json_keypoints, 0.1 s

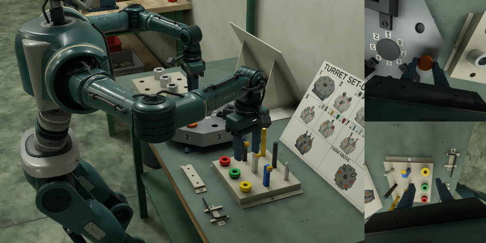R 429 -401 153, 0 0 -100, -97 -25 0, 50. L 462 90 121, 0 0 -100, 1 100 0, 36. Base. Camera -49 -1308 798, 28 84 -47, 94 -34 -4
{"right": {"points": [429.3, -400.6, 272.5, 463.4, -392.0, 152.5, 395.3, -409.8, 152.6]}, "left": {"points": [461.4, 89.9, 241.4, 462.1, 117.8, 121.3, 461.6, 61.3, 121.5]}, "base": [0.0, 0.0, 0.000]}

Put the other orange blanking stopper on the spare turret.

{"right": {"points": [429.2, -400.7, 272.3, 463.3, -392.2, 152.3, 395.1, -409.9, 152.4]}, "left": {"points": [461.5, 89.9, 236.4, 462.0, 112.8, 116.4, 461.7, 66.3, 116.5]}, "base": [-0.2, 0.0, 0.000]}
